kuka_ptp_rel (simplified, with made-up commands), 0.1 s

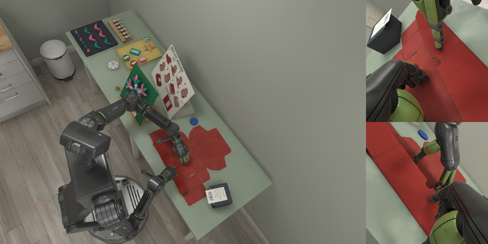R joints 5 13 -27 130 10 -81 3, 393 -67 887, 17 2 -99, 84 51 16, 69, tips 15 -12 123, 14 100 125, 6 43 74, -10 40 66, -22 39 60. L joints 69 30 -86 84 89 -46 -36, 501 29 867, 10 0 -100, -14 99 -1, 78, tips 13 -1 125, 20 -93 126, 4 -94 125, -12 -95 121, -27 -95 107. Torso joints 454. Base. Camera 160 -472 2444, 25 40 -88, 92 -37 10

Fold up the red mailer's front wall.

R: GRIP(73.7)
R: SET_index({index_x 0.0, index_y 1.6, index_z -0.9})
L: PTP_REL {A1 0.01, A2 0.02, A3 -0.01, A4 0.07, A5 -0.04, A6 0.01, A7 0.06}
L: GRIP(62.3)
L: SET_thumb({thumb_x 1.4, thumb_y 1.7, thumb_z -0.1})
